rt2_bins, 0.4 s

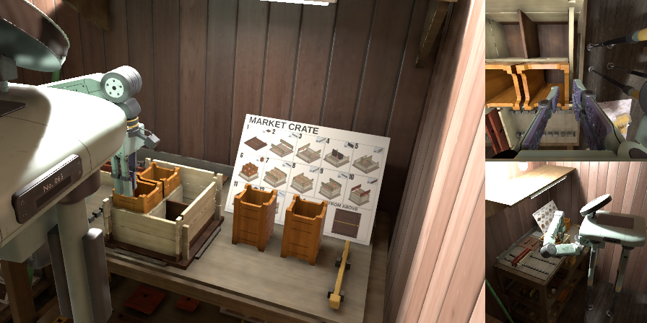R 443 -56 186, 0 0 -100, -99 16 0, 24. Base. Camera -379 -470 663, 90 15 -41, 19 -98 6

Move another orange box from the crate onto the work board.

0 127 127 120 128 128 128 205 128 128 128
